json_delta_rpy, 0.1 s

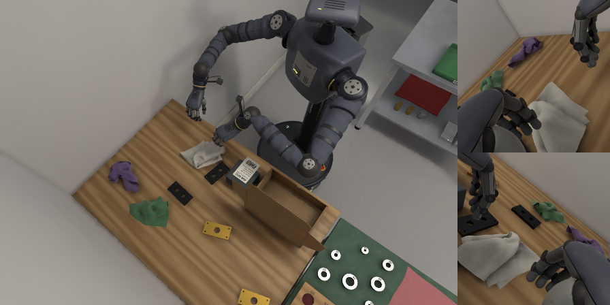R 552 -179 142, 2 18 -98, 84 53 11, 31, tips 15 24 125, 21 70 125, 4 70 125, -12 70 121, -27 72 109. L 525 -19 142, 8 -16 -98, -97 22 -11, 30, tips 15 -24 124, 21 -70 125, 4 -70 125, -12 -70 122, -28 -72 109. Base. Camera 817 621 1386, -20 -40 -89, -85 52 -5

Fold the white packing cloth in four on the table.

{"right": {"position": {"x": 0.2, "y": -1.2, "z": 0.9}, "rotation": {"roll": -1.0, "pitch": -0.1, "yaw": 0.0}}, "left": {"position": {"x": 0.7, "y": 0.0, "z": -1.1}, "rotation": {"roll": 0.8, "pitch": 0.1, "yaw": -3.2}}}
